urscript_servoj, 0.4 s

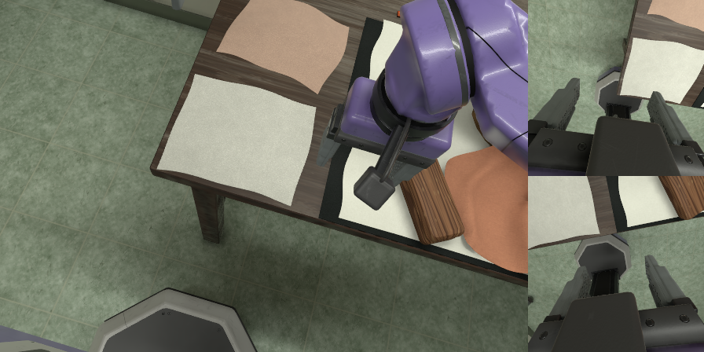R joints 149 47 50 118 96 99 -156, 412 -187 225, 0 0 -100, 0 -100 0, 76. L joints 149 -1 16 78 18 -86 42, 556 138 244, 0 0 -100, 0 -100 0, 94. Torso joints 654. Camera 198 -89 646, 36 1 -93, 27 -96 9
servoj([2.5949, 0.8240, 0.8774, 2.0516, 1.6730, 1.7248, -2.7235]) # right
rq_move(49) # right
servoj([2.6092, -0.0225, 0.2860, 1.3571, 0.3072, -1.5053, 0.7364]) # left
rq_move(0) # left
set_torso([0.654])

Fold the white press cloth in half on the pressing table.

servoj([2.3419, 0.6638, 0.8969, 1.9576, 1.6518, 1.4940, -2.5290]) # right
rq_move(100) # right
servoj([2.6341, 0.0736, 0.2175, 1.4029, 0.2556, -1.4921, 0.6447]) # left
